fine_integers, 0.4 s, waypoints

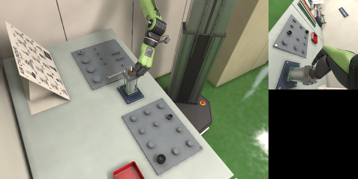R 381 -373 159, 4 -46 -89, 99 11 -1, 9, tips 15 30 124, 15 64 125, 6 44 75, -10 40 66. Base. Camera 1085 -334 881, -64 -5 -77, -11 99 3
38050,-37306,15897,18267,20559,-4628,890,1472,2966,12410,1514,6356,12514,643,4357,7453,-995,4017,6559,0,0,0

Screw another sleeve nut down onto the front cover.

38041,-37194,15838,14101,21655,-5023,890,1471,3047,12410,1482,6358,12512,644,4358,7464,-994,4030,6553,1,0,-2
